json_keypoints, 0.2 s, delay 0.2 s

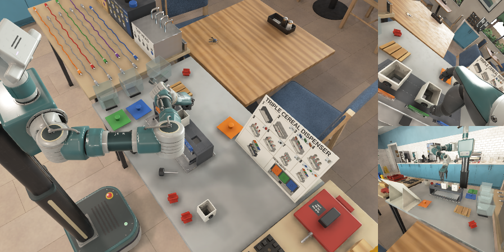R 589 -57 220, 0 0 -100, 100 1 0, 74, tips 15 2 124, 23 92 126, 7 91 126, -10 40 66, -21 39 60. Base. Camera 109 -796 1320, 34 47 -82, 82 -58 0
{"arm": {"points": [589.0, -56.8, 339.8, 542.0, -57.3, 219.7, 636.4, -56.5, 219.9], "thumb": [15.1, 2.2, 124.2], "index": [23.3, 91.6, 125.7], "middle": [6.8, 91.5, 125.6], "ring": [-9.9, 40.0, 66.1], "little": [-21.0, 39.1, 59.7]}, "base": [0.0, 0.0, 0.000]}

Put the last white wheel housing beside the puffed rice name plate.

{"arm": {"points": [588.8, -58.4, 339.6, 541.9, -58.9, 219.5, 636.2, -58.1, 219.8], "index": [23.3, 91.5, 125.7], "middle": [6.8, 91.4, 125.6], "ring": [-10.0, 40.4, 65.5], "little": [-21.4, 39.5, 59.0]}, "base": [1.9, -24.4, -0.146]}
